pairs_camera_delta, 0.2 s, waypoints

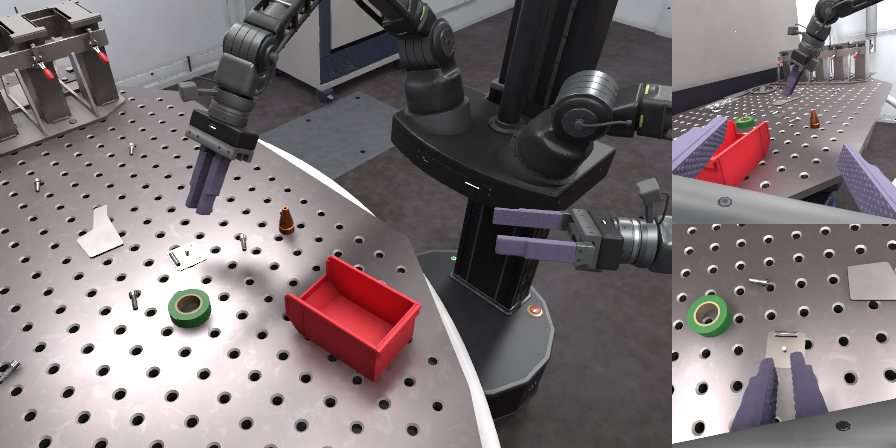R -225 -33 901, -35 91 22, -77 -42 48, 16. L 239 8 780, -97 -9 21, 23 -33 91, 110. Camera 1600, 0 -76 -65

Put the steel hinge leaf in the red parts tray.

R: position x=-13 y=+22 z=-2 rotation rx=+0.0 ry=+0.0 rz=+0.0 | L: position x=+0 y=+0 z=+0 rotation rx=-0.1 ry=+0.0 rz=+0.0
